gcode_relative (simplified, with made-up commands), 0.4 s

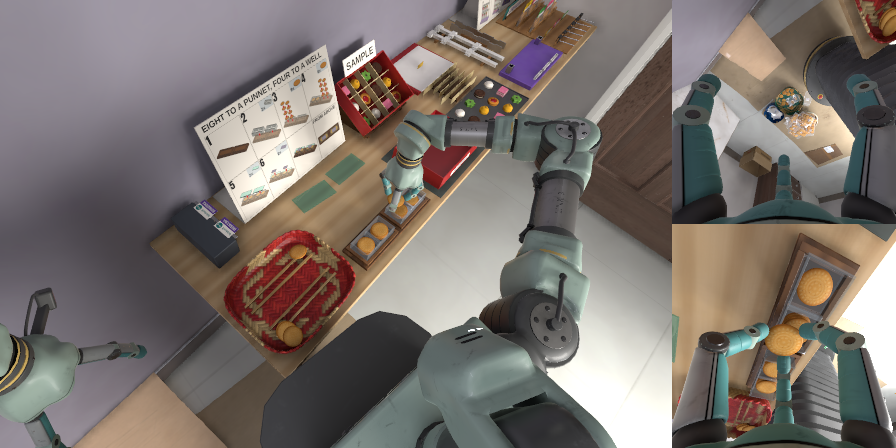R 439 -425 71, 0 0 -100, -100 -3 0, 41, tips 0 -28 147, 24 14 146, -26 14 146. L 378 303 294, 0 0 -100, 0 -100 0, 142, tips 0 82 147, 71 -41 147, -71 -41 147. Base. Camera 109 100 873, 38 -37 -85, -63 -77 5

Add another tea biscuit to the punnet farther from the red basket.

T1 G91 G1 X-3.1 Y-39.9 Z-0.7 A0.0 B-0.3 C5.5 S26.5
T2 G91 G1 X0.0 Y-0.4 Z0.1
